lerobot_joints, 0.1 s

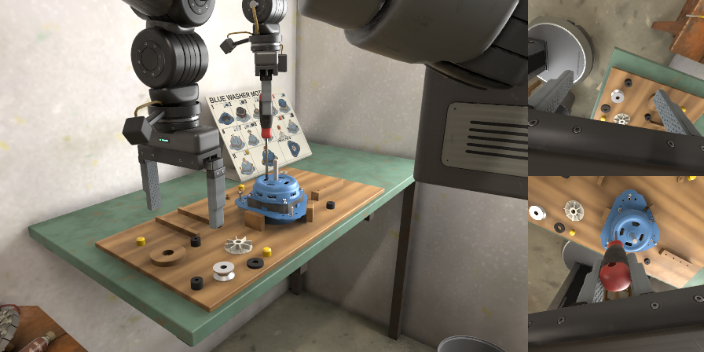R joints 129 7 -128 102 -52 32 -30, 509 -94 293, -1 -1 -100, 55 -84 0, 31. L joints 112 41 -114 130 -72 7 86, 421 271 205, 0 0 -100, 100 1 0, 110. Torso joints 767. Base. Camera 39 647 430, 51 -80 -32, -84 -54 -1
{"right_j1.pos": 128.9, "right_j2.pos": 6.7, "right_j3.pos": -127.6, "right_j4.pos": 101.8, "right_j5.pos": -51.5, "right_j6.pos": 32.2, "right_j7.pos": -30.5, "right_grip.pos": 28, "left_j1.pos": 112.4, "left_j2.pos": 41.3, "left_j3.pos": -114.3, "left_j4.pos": 129.6, "left_j5.pos": -72.3, "left_j6.pos": 7.1, "left_j7.pos": 86.1, "left_grip.pos": 100, "t1.pos": 766.8, "forward.pos": 0.0, "left.pos": 0.0, "turn_left.pos": 0.0}

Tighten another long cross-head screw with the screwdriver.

{"right_j1.pos": 130.5, "right_j2.pos": 6.7, "right_j3.pos": -128.1, "right_j4.pos": 104.8, "right_j5.pos": -49.7, "right_j6.pos": 31.5, "right_j7.pos": -57.4, "right_grip.pos": 0, "left_j1.pos": 112.5, "left_j2.pos": 41.4, "left_j3.pos": -114.3, "left_j4.pos": 129.7, "left_j5.pos": -72.4, "left_j6.pos": 7.2, "left_j7.pos": 86.2, "left_grip.pos": 100, "t1.pos": 766.0, "forward.pos": 0.0, "left.pos": 0.0, "turn_left.pos": 0.0}
